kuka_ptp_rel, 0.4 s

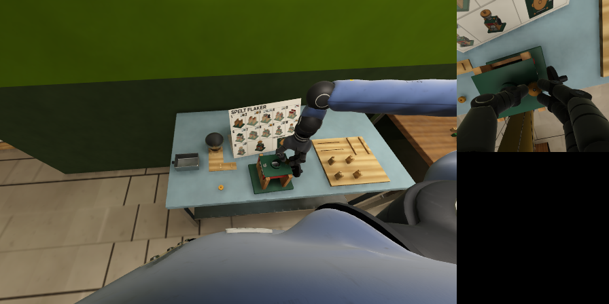R joints 76 71 -97 133 -78 -18 -95, 471 -387 178, 0 0 -100, -41 -91 0, 15, tips 0 -20 176, 15 17 178, -15 19 178. Torso joints 918. Base. Camera 124 -23 886, 53 -11 -84, -20 -98 0

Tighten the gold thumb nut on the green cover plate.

PTP_REL {A1 -1.25, A2 0.02, A3 1.54, A4 -0.01, A5 -0.61, A6 -0.41, A7 28.51}
GRIP(11.2)
SET_thumb({thumb_x 0.0, thumb_y 2.7, thumb_z -0.8})
SET_index({index_x 0.0, index_y -2.7, index_z -1.3})
SET_middle({middle_x 0.0, middle_y -1.1, middle_z -0.4})
